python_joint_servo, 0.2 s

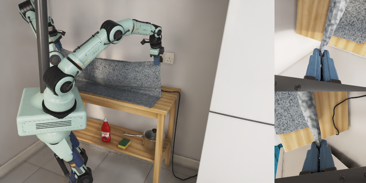R joints -28 49 -9 53 -3 59 65, 573 56 1035, 29 30 -91, 64 65 41, 8. L joints -5 -25 -76 100 -15 45 59, 24 655 1035, 29 29 -91, -64 -65 -41, 8. Torso joints 335. Camera -43 -1098 1372, 36 85 -38, 93 -38 3
right.servo_j([-0.487, 0.863, -0.153, 0.933, -0.058, 1.024, 1.133])
right.gripper.move(0.008)
left.servo_j([-0.088, -0.440, -1.331, 1.738, -0.255, 0.787, 1.030])
left.gripper.move(0.008)
torso.move(0.335)

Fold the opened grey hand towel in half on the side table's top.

right.servo_j([-0.499, 0.758, -0.137, 0.939, -0.042, 1.051, 1.125])
right.gripper.move(0.005)
left.servo_j([0.105, -0.510, -1.100, 1.692, -0.231, 0.877, 1.018])
left.gripper.move(0.004)
